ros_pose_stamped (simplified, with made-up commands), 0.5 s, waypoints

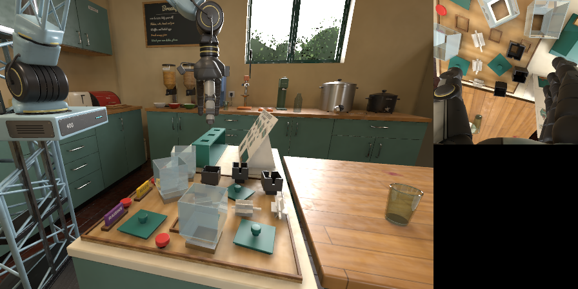R 672 -110 308, 0 0 -100, 0 100 0, 152, tips 0 -92 176, 30 90 178, 0 90 178, -30 90 178. Base. Camera 650 -780 394, 7 96 -28, 100 -7 1
pose: {position: {x: 0.6716, y: -0.1099, z: 0.3076}, orientation: {x: 0.000, y: -1.000, z: -0.001, w: 0.000}}
gripper: {position: 0.1523}
thumb: {thumb_x: 0.0000, thumb_y: -0.0924, thumb_z: 0.1760}
index: {index_x: 0.0303, index_y: 0.0902, index_z: 0.1782}
middle: {middle_x: 0.0000, middle_y: 0.0902, middle_z: 0.1782}
ring: {ring_x: -0.0303, ring_y: 0.0902, ring_z: 0.1782}
base: {forward: 0.0000, left: 0.0000, turn_left: 0.000}

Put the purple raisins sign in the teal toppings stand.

pose: {position: {x: 0.6718, y: -0.1098, z: 0.2872}, orientation: {x: 0.000, y: -1.000, z: 0.000, w: 0.000}}
thumb: {thumb_x: 0.0000, thumb_y: -0.0923, thumb_z: 0.1761}
index: {index_x: 0.0303, index_y: 0.0901, index_z: 0.1782}
middle: {middle_x: 0.0000, middle_y: 0.0901, middle_z: 0.1782}
ring: {ring_x: -0.0303, ring_y: 0.0901, ring_z: 0.1782}
base: {forward: -0.0002, left: 0.0000, turn_left: 0.000}
